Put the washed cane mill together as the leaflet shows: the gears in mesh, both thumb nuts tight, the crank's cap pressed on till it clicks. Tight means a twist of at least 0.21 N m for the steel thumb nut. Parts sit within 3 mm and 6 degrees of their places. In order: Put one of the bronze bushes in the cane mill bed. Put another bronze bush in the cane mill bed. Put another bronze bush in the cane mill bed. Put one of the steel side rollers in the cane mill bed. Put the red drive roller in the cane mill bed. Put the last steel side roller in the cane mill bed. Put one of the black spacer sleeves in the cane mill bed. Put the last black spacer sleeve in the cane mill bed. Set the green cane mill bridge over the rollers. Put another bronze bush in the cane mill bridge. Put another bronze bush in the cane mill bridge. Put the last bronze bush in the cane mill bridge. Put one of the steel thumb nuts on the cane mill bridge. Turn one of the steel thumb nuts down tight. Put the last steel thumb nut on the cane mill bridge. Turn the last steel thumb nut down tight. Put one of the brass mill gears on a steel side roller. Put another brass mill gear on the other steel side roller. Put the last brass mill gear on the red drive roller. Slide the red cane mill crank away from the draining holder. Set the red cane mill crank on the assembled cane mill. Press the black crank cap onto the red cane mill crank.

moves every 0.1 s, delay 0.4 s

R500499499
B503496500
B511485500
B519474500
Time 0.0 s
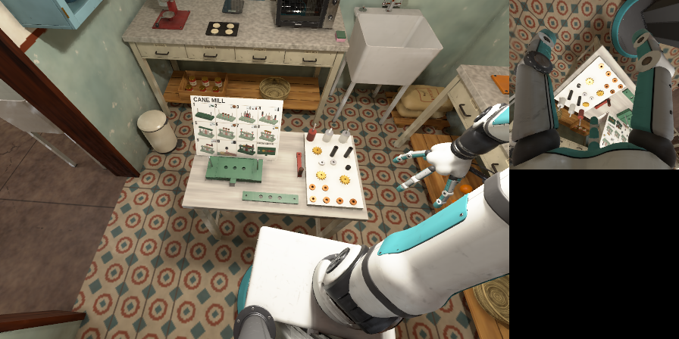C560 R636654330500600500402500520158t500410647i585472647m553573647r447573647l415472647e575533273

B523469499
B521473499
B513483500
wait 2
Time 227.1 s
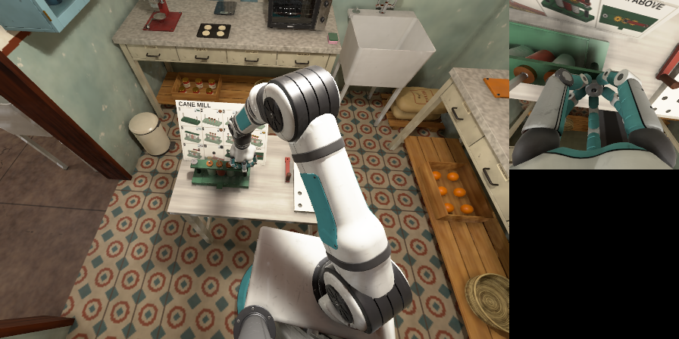C560 R491706375500600500572500431026t500479646i520493646m511518646r486517646l480493647e522565317

R501498499500449500500m503502499r498503499l496499499
R501498499500449501500m502502500
R501499498500449501500r500501500
R501499498500450500500i501500500l499500500
R501498499500449500500t500499500i501500500
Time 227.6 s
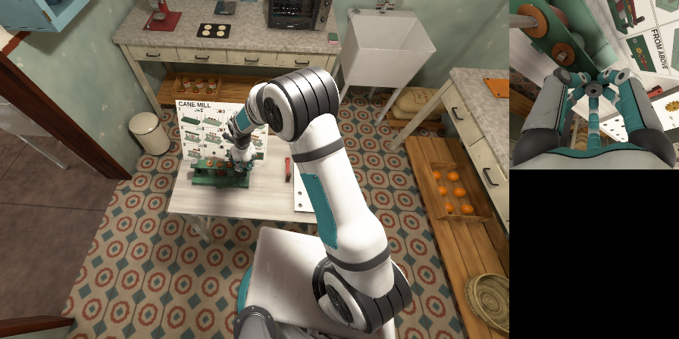C560 R491706375501600500600499510033t500476647i522492646m514519646r485519646l477492647e522565317

R501498499500449500500
R501499499500450500500m500501500
R501499499500449500500
R501499499500449500500
R500499499500449500500
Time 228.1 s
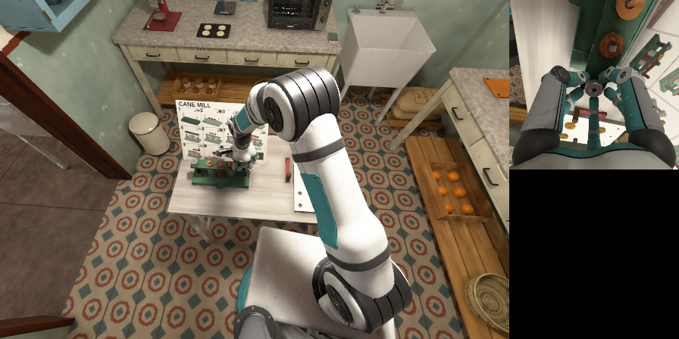C560 R491706375500600500538500592035t500474647i524492646m515520646r485520646l475491646e522565317

R500499499500449500500
R501499498500449500500
R501499498500450500500
R501498499500450500500
R501498499500449500500
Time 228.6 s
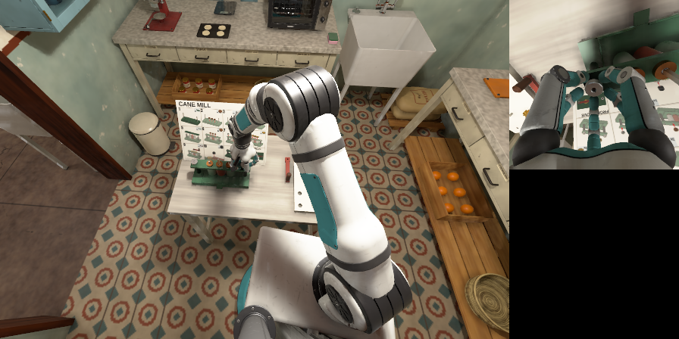C560 R491706375500600500453500588036t500474647i524492646m515521646r485520646l475492646e522565317

R501499499500449500500
R501499499500449500500
R501499499500449500500
R500499499500449500500
R500499499500449500500
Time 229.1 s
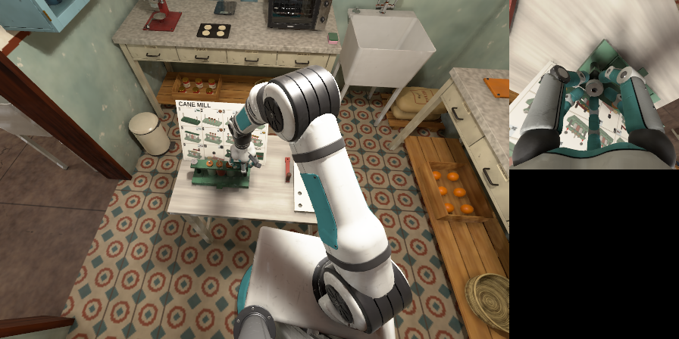C560 R491706375500600500400500510036t500474647i524492646m515521646r485520646l475492646e522565317

R501499498500450500500
R501499498500450500500
R501499499500449500500
R501499499500449500500
R501499499500450501500
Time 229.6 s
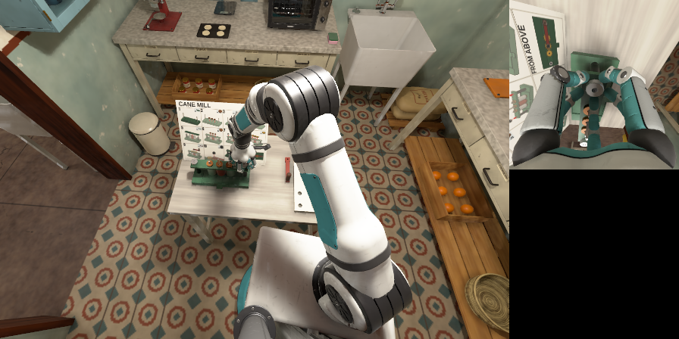C560 R491706375500600500444500417036t500474647i524492646m515521646r485520646l475492646e522565317

R501499499500463501500
R501498499500484500500
hold
hold
Rr500501500l499500500
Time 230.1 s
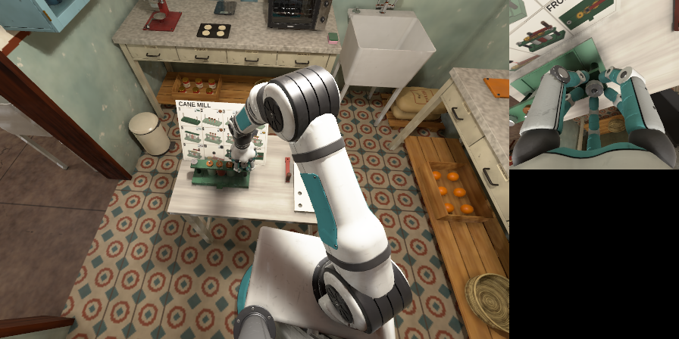C560 R491706375500600500521500402036t500474647i524492646m515521646r485520646l475492646e522565317

Rt500504500i497501500m498497500r502498500l503501500
Rt500505500i496501500m498496500r502497500l504502500
Rt500505500m498496500
Rt500505500i496501500m497496500r502497500l504502500
Rt500505500i496502500m497496500r500501500l504501500
Rt500500499i495502500m500500499l504501500
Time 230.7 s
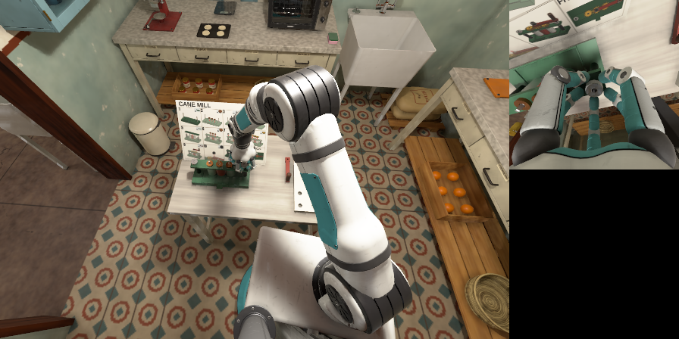C560 R491706375500600500523500403032t500477647i522493646m514519646r486519646l477492646e522565317

R501500498500507500500t500503498i496501498m497496497r503496498l503501498
R501500498500519500500t500507496i491502495m494491494r506491496l509503495
R501499498500533500500t500509496i490503494m492490494r507490495l510503494
R501499499500544500500m493491495r506492496
R501499499501549500500t500509496i490505494m492491495r506492495l511502495
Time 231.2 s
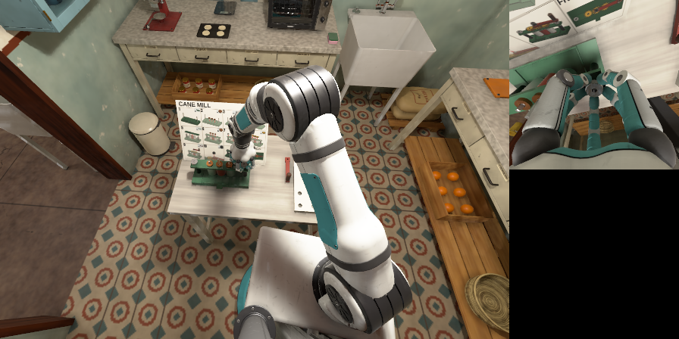C560 R491706375500600500519500402028t500479647i519494647m513518647r486519646l480494647e522565317

R500499499501550500500t500510495i489505493m491490494r507490494l512502494
R500499499500550500500t500511495i487505492m489488492r508488493l514502493
R500499499500551500500
R500499499500551500500
R500499499500550500500l513503493
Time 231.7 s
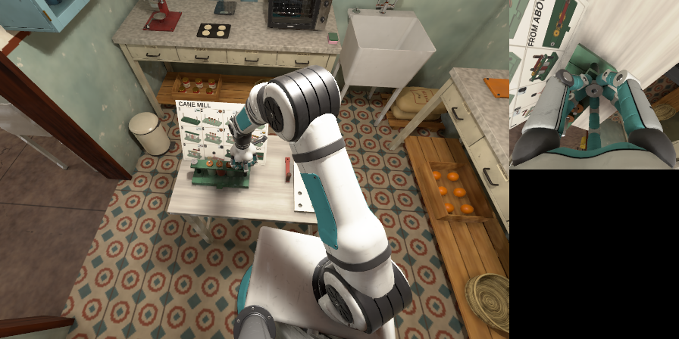C560 R491706375500600500442500419025t500481646i519494646m513516646r488518646l481494646e522565317

R500499499500551500500
R500499499501551500500
R500499500501550500500
R501499500500550501500
R501499500500551501500
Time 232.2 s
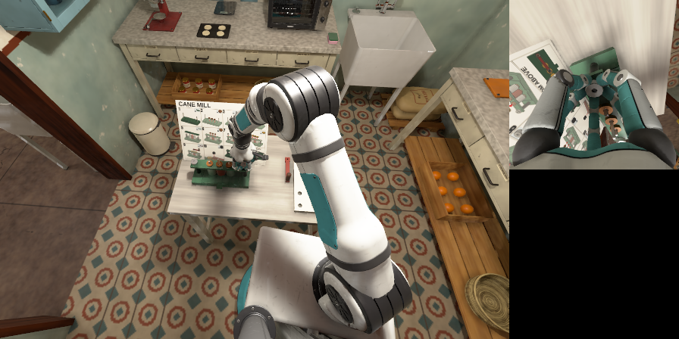C560 R491706375500600500400500503025t500480647i519494646m512516646r488517646l481494646e522565317

R500499500500551500500
R500499500500551500500
R501499500501551500500t500511494r509490494
R501499500501551500500
R501499500500550500500
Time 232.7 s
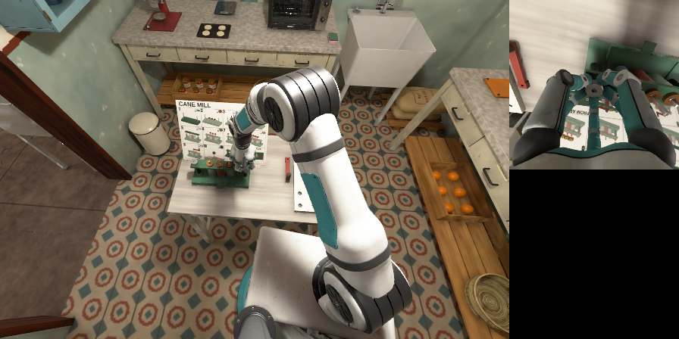C560 R491706375500600499446500584025t500480647i519493646m512516646r487517646l481494646e522565317

R501499500500550500500
R501499500501551500500
R501499500501551500500
R501499500500551500500
R501499500500551500500
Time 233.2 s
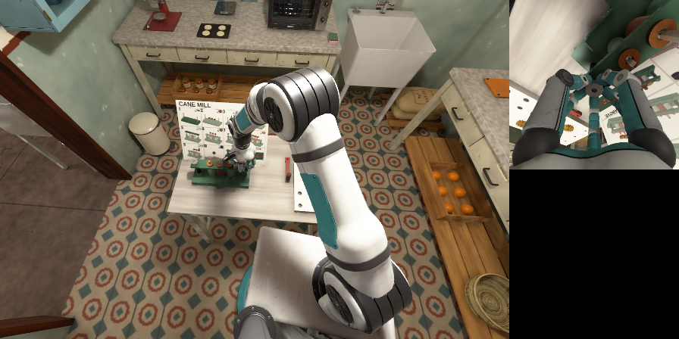C560 R491706375500600499540500592025t500480647i519493646m512516646r488517646l481493646e522565317

R501499499501550500500
R502499499501550500500
R502499499500551500500
R501499499500551500500
R501499499501551500500
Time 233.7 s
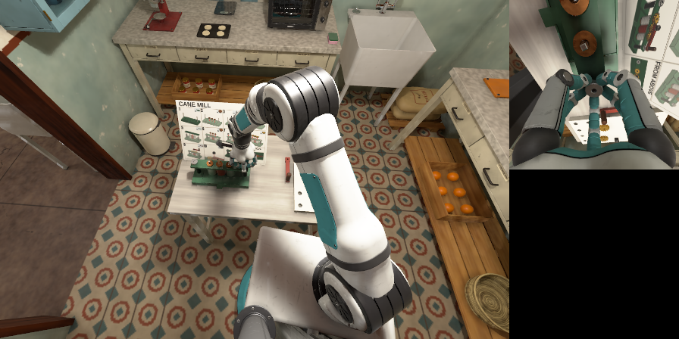C560 R491706375500600500600500509025t500480646i519493646m512516646r488517646l481494646e522565317

R501499499501547500500
R501499499500528500500
Ri487504493m490489493l514502493
hold
hold
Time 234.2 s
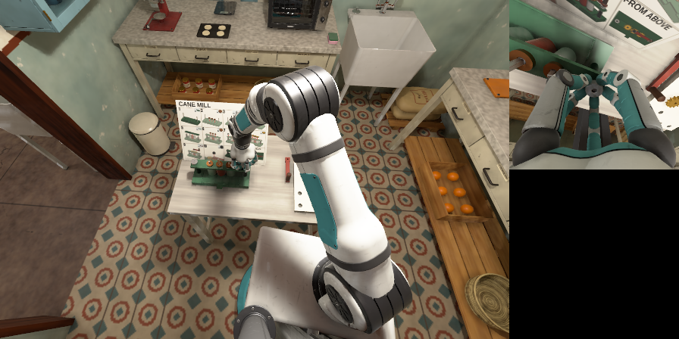C560 R491706375500600500571500430025t500480646i519494646m512516646r488517646l481494646e522565317

Rt500508496i491503495m493492495r506492495l510502495
R501499499500497500500t500502499i497501499m498498499r502498499l503501499
R501499499500487500500t500499500i501500500m500501500r500501500l499500500
R501499499500475500500
R501499499500463500500t500499500m501500500r500501500l499500500
R501499498500454501500i501499500m501500500
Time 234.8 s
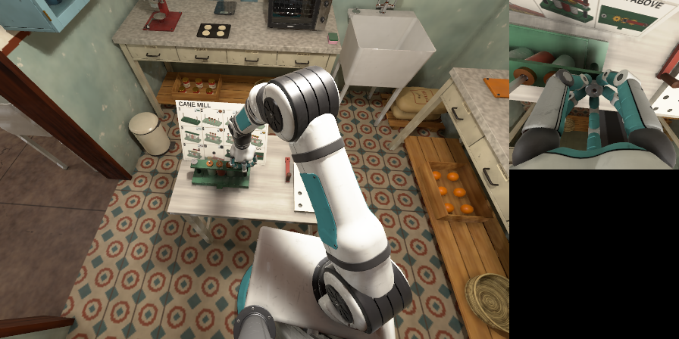C560 R491706375500600500567500425025t500480646i519493646m512516646r487517646l481493646e522565317

R501499498500450501500t500497500i503498500m503502500r498503500l497500500
R501499499500449500500t500496499m503503499l497500499
R501499499500449500500m502502500r499502500
R501499499500449500500t500498500i501500500l499500500
R501499499500449500500i501500501
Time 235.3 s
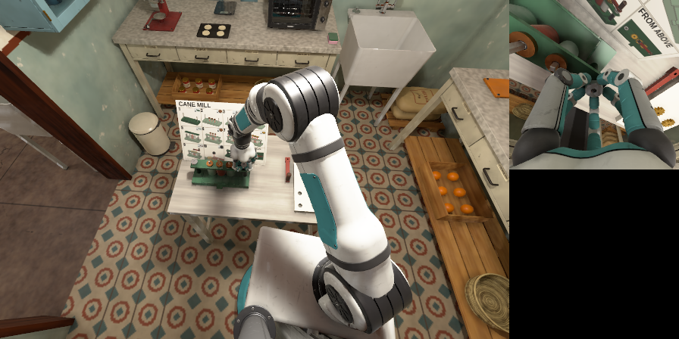C560 R491706375500600500598500480029t500478647i521493646m513518647r486519647l479493646e522565317

R500498499500449501500m500501500l499500501
R501498499500450501500i501500500
R501499499500450500500i501500500
R501499498500449500500
R500499498500449500500
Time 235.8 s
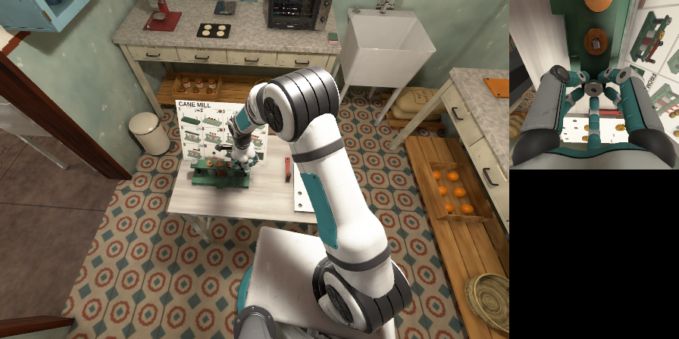C560 R491706375500600500563500578036t500474646i524492647m516520647r485521646l476492646e522565317

R501499499500449500500
R501499499500449500500
R501499499500449500500
R501499499500449500500
R501499499500450500500
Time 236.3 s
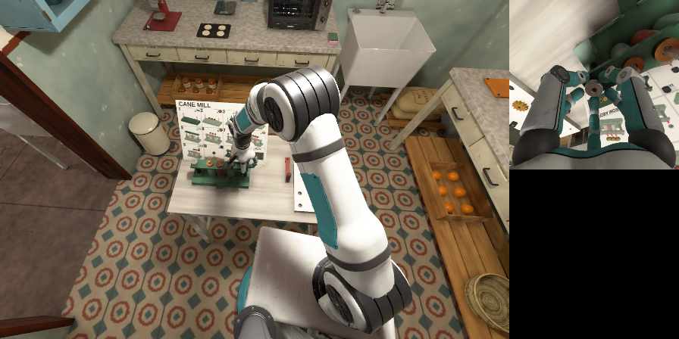C560 R491706375500600500480500598036t500474646i524492647m515521646r485521646l475492647e522565317

R501499499500450500500
R500499499500449500500
R500499498500449500500
R501498498500449500500
R501498499500449500500
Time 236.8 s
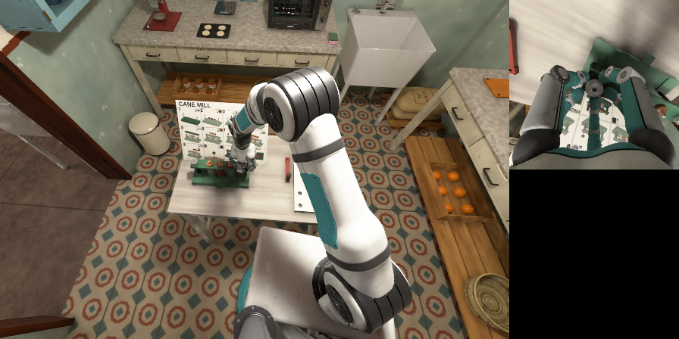C560 R492706375500600500408500538036t500474646i524492647m515521646r485521646l475492647e522565317

R501499499500449500500
R501499499500450501500
R501499499500450501500
R501499499500449500500
R501499498500449500500
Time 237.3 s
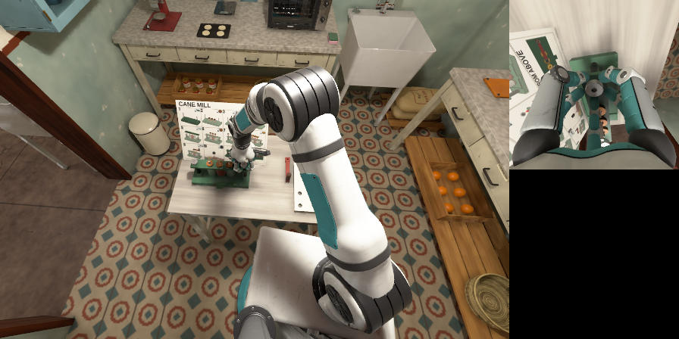C560 R491706375501600500417500444036t500474646i524492647m515521646r485521646l475492647e522565317

R500499498500450500500
R501499499501463500500
R501499499501484500500
hold
hold
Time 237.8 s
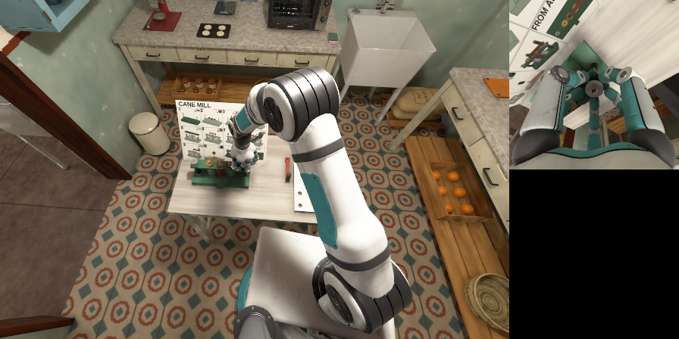C560 R491706375500600499500499400036t500474646i524492647m515521646r485521646l475492647e522565317

Rt500502500i498501500m499499500r501498500l502500500
Rt500505500i495502500m497496500r503496500l505501500
hold
Rt500505500i495502500m497496500r503496500l505502500
Rt500505500i495502500m497496500r501498500l505502500
Rt500501499i498501499m499499499r501498499l502501499
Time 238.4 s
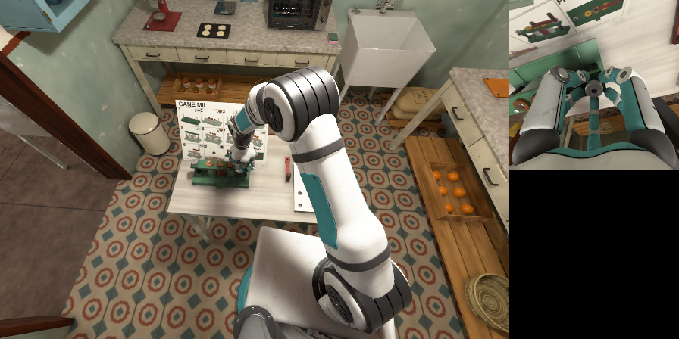C560 R491706375500600500523500403035t500475646i524492647m515521647r486520647l476492647e522565317

Rt500505497i492502496m495494496r505493496l507502496
Rt500508494i487504492m492489492r508488492l513504492
R501499499500502500500t500511494i485505491m491487491r510486491l516505491
R501498499500513500500t500510495m491488493
R501498499500526501500m491489493r509488492l515504492
R501498499500538501500
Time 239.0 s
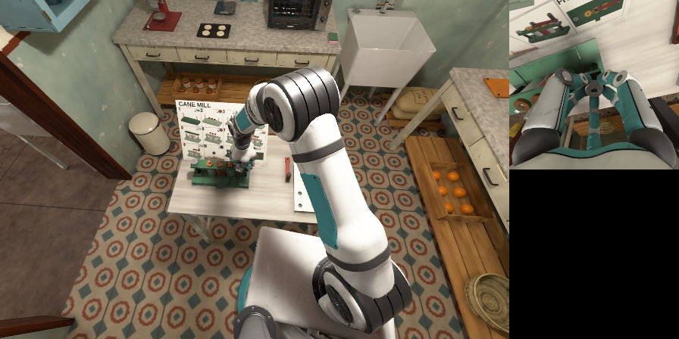C560 R491707375500600500523500403026t500480646i519494647m512517646r488517646l480494646e522565317

R500498499500547500500
R500498499500550500500
R500498499500551500500
R500498499500551500500
R500498499500551500500
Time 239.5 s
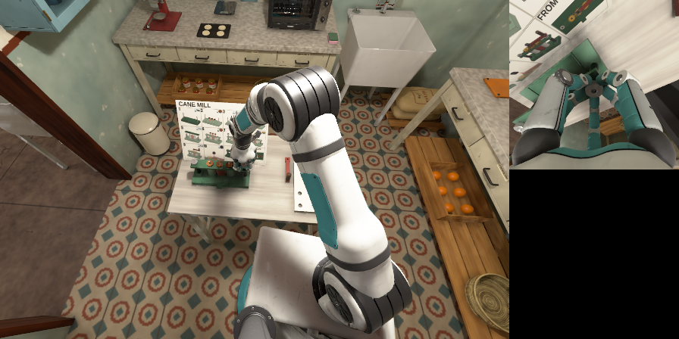C560 R492707375500600500477500403025t500480646i518494646m513516646r488517646l481494646e522565317

R501498499500551500500
R501498499500550500500i486506492m489490493l515502492
R500498500500550500500
R500498500500551500500
R501498500501551500500
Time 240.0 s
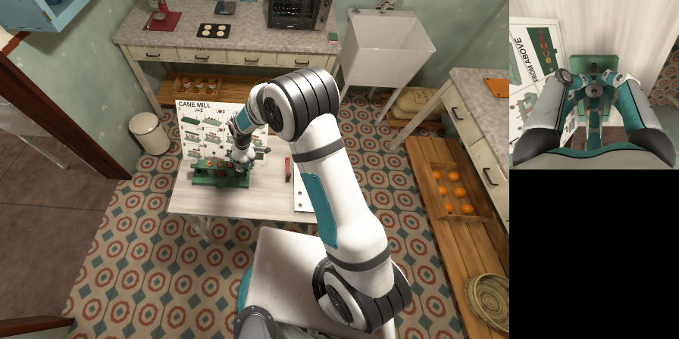C560 R491707375500600500406500465025t500480646i518493646m513516646r488517646l481494646e522565317

R501498500501550500500
R501498500500550500500
R501498500500551500500
R501498500500551500500
R501498500501551500500
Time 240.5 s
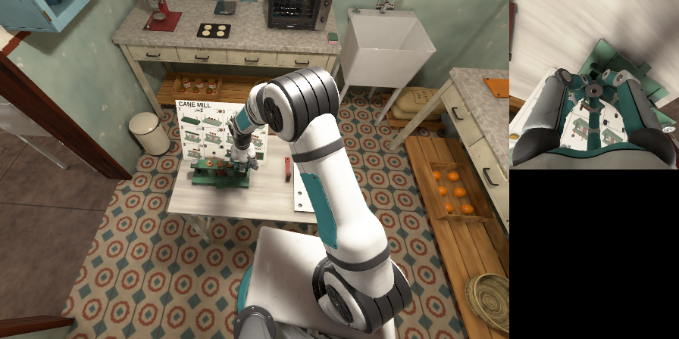C560 R491707375500600500418500558025t500480646i519494646m512516646r488517646l481494646e522565317

R501498500501551500500
R501498499500551500500
R501498499500551500500
R501498499501550500500
R501498499501550500500
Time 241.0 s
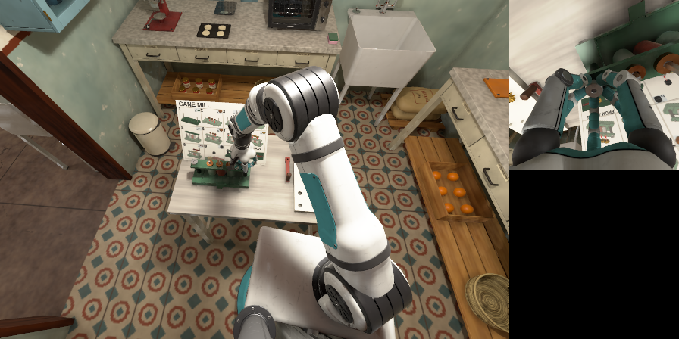C560 R491707375500600500502500600025t500480646i519494646m512516646r488516646l481493646e522565317

R501498499500551500500
R501498499500551500500
R501498499501550500500
R501498499501550500500
R501498499500551500500
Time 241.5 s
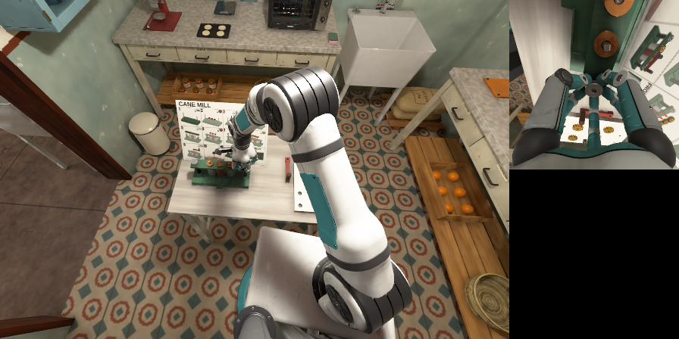C560 R491707375500600500584500554025t500480646i518494646m512516646r488516646l481493646e522565317

R501498499500551500500
R501498499500551500500i486505492r509489493l515504492
R501498499500538500500
R501498499500517500500
hold
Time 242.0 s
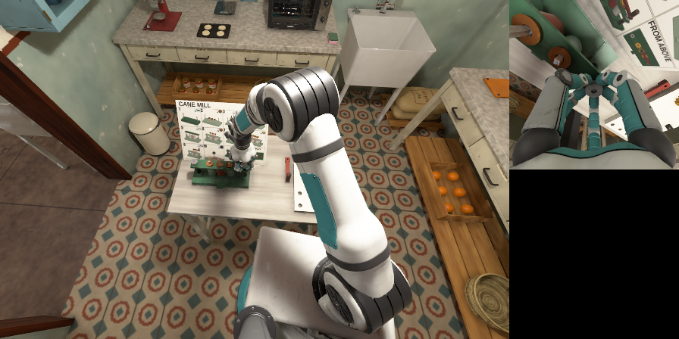C560 R491707375500600500592500460025t500480646i518494646m512516646r488516646l481493646e522565317

hold
hold
hold
R501497499
hold
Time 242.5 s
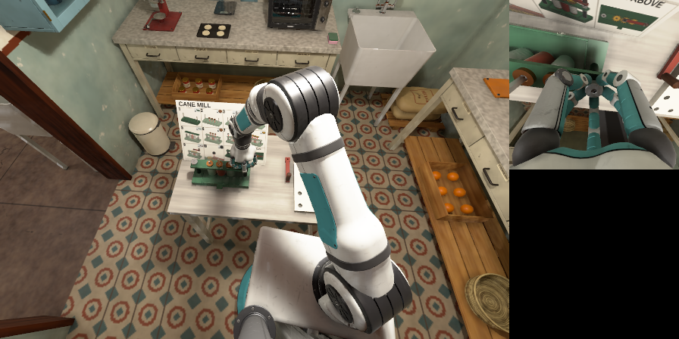C560 R492707375500600500566500425025t500480646i518494646m512516646r488517646l481494646e522565317

hold
Rt500507497i490503495m493493495r507492495l511503494
R501497498501497500500t500502499i497501499m498498499r502498499l503501499
R501497498500487500500t500499500i501500500m500501500r500501500l499500500
R501497499500475500500
R501498499500463500500t500500499i500500499m501500499r500501499
R501499498500454500500t500499499i501499499m501500499l500500499
R501499498500450500500t500497500i503498500m503503500r498502500l497500500
R501499499500449500500t500496500i503498500l497500499
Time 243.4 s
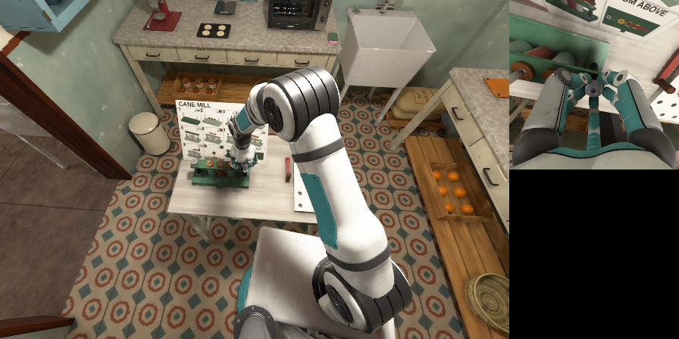C560 R492706375500600500580500440028t500478646i520494647m512518647r486518647l479493647e522565317

R501499499500449500500t500498500i502499500r499502500
R501499499500449500500t500499500i502500500l499499500
R501499499500449500500r500501500
R501499499500450500500
R501499498500450500500
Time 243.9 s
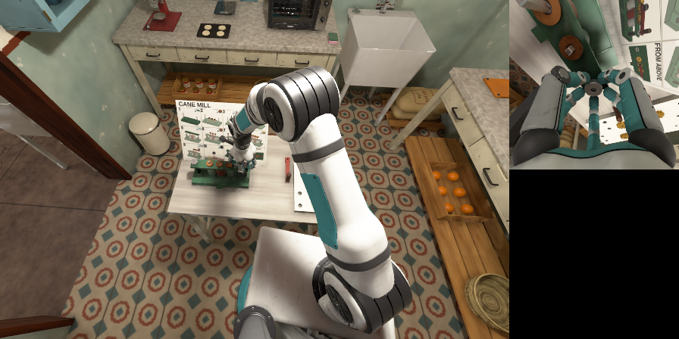C560 R492706375500600500592500538035t500475646i523492646m515521646r485520646l476493646e522565317

R501499498500449500500
R501499499500449500500
R501499499499449500500
R500499499499449500500
R500499499500449500500
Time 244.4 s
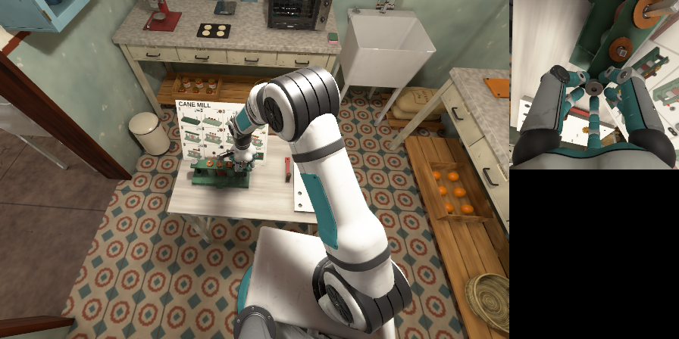C560 R492706375500600500519500598035t500475646i524492646m515521646r485521646l476492646e522565317

R501498499500449500500
R501498498500450500500
R501499499500450500500
R501499499500449500500
R501499499500449500500
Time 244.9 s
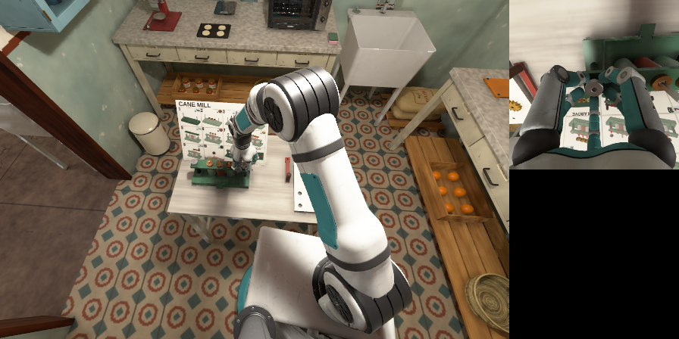C560 R492706375500600500436500577035t500475646i524492646m515521646r485521646l476492646e522565317

R501499499500449500500
R500499498500449500500
R500499498500449501500
R501499499500450501500
R502498499500450500500
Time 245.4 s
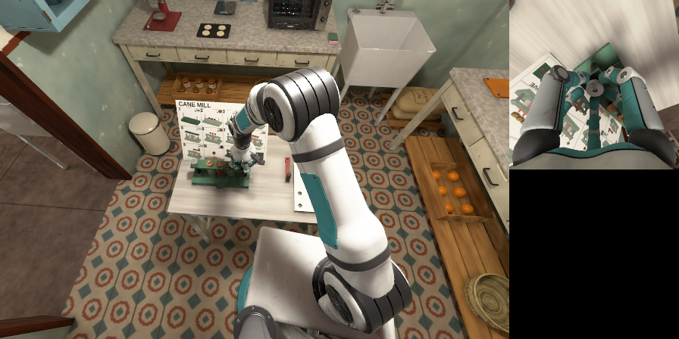C560 R492706375500600500402500480035t500475646i524492646m515521646r485521646l476492646e522565317

R501498499500449500500
R500499499500449500500
R501499499501449500500
R501499499501450500500
R501499498500463500500
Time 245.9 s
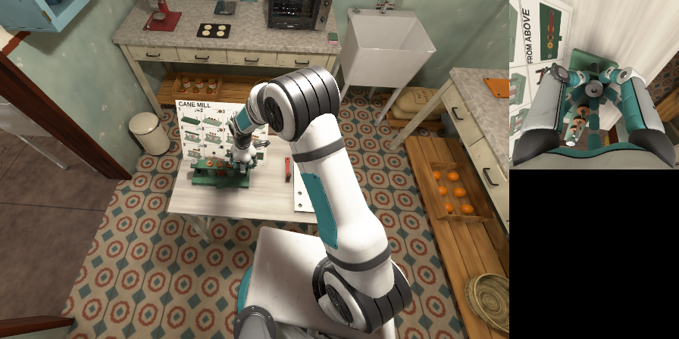C560 R492706375500600500453500412035t500475646i524492646m515521646r485521646l476492646e522565317

R501499498500484500500
hold
hold
Ri499500500m499499500r501499500l501501500
Rt500504500i496501500m498497500r502496500l504502500
